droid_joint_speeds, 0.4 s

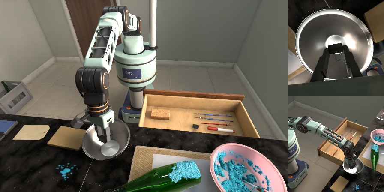R joints -3 65 1 42 -2 61 29, 831 47 218, 21 0 -98, -41 -91 -9, 31. Torso joints 56. Camera 1116 250 683, -75 -13 -65, -14 99 -3

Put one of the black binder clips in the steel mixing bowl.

[0.00, 0.02, 0.00, 0.01, 0.00, -0.04, 0.00, 0.75, 0.000]
